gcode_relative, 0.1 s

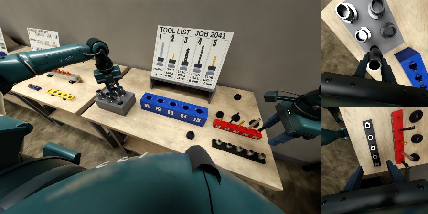R 389 -293 991, 0 0 -100, 100 -6 0, 60. L 455 380 967, 0 0 -100, 65 -76 0, 31. Base. Head 17 48. Camera 105 23 1332, 63 19 -75, 29 -96 0

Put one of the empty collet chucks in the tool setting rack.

T2 G91 G1 X0.7 Y-3.5 Z17.7 A0.0 B0.0 C-0.2 S0.0
